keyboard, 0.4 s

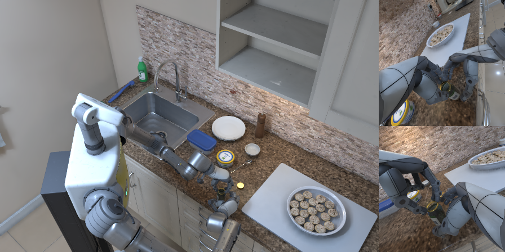R 116 1476 1018, -27 54 79, 95 0 32, 72, tips 11 7 134, 25 95 135, 6 96 135, -11 96 131. L 110 1435 1034, 0 100 0, -100 0 -1, 28, tips 15 -29 134, 27 -72 135, 7 -73 135, -11 -46 60. Camera 1527, -2 70 72, 100 3 0

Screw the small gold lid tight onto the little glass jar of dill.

R> a5 f1 w12 x29 thumb 1 9 -1 index 0 -7 0 middle 0 -7 0 ring 0 -5 0 L> r8 z26 thumb -3 13 0 index -1 -13 0 middle 0 -13 0 ring 0 2 9
